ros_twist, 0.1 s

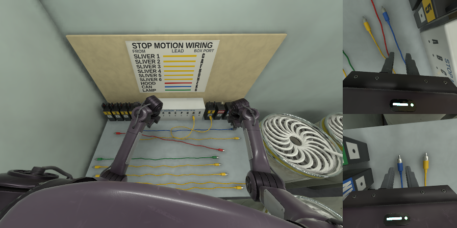R 589 -318 40, 5 -26 -96, -98 -19 1, 26. L 482 204 92, 8 24 -97, 96 -28 0, 26. Base. Head 10 52. Camera 130 12 680, 60 11 -79, 17 -98 0

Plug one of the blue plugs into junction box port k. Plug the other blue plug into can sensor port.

right_twist: {linear: {x: 0.000, y: 0.000, z: 0.000}, angular: {x: 0.00, y: 0.00, z: 0.00}}
right_gripper: {position: 0.026}
left_twist: {linear: {x: -0.029, y: 0.133, z: -0.017}, angular: {x: -0.01, y: -0.01, z: 0.65}}
left_gripper: {position: 0.026}
cmd_vel: {linear: {x: 0.000, y: 0.000}, angular: {z: 0.00}}
head: {pan: 0.00, tilt: 0.00}
